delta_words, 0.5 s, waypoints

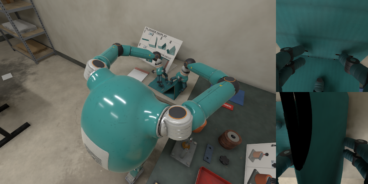R 327 722 741, -11 99 9, 78 14 -61, 72, tips 0 -46 146, 12 43 146, -12 43 147. L 247 748 805, 37 84 -39, 63 8 77, 57, tips 0 37 145, 12 -37 147, -12 -37 147. Base. Camera 1633, 3 73 68, 100 -4 0

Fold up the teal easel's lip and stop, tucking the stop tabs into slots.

R down 18 near 1 tipnear 1 close 15t500523497i500485499m500486499 L left 32 up 21 away 23 tipaway 9 cw 21 tipright 7 close 37t500481498i500516499m500517499 B500500500
